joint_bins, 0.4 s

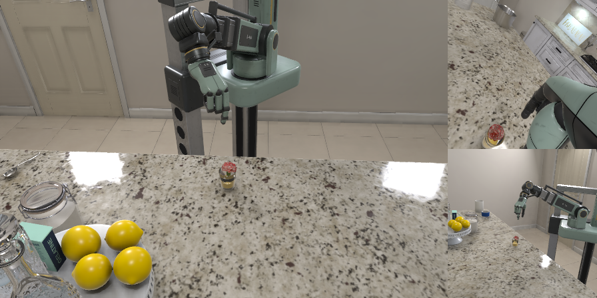R joints 65 111 36 32 29 -88 -50, 343 -402 218, 0 0 -100, 98 -18 0, 33, tips 15 13 124, 15 80 126, 6 43 74, -10 40 66. Torso joints 655. Camera 965 -869 670, -64 50 -59, 63 77 -3

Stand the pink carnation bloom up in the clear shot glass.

done
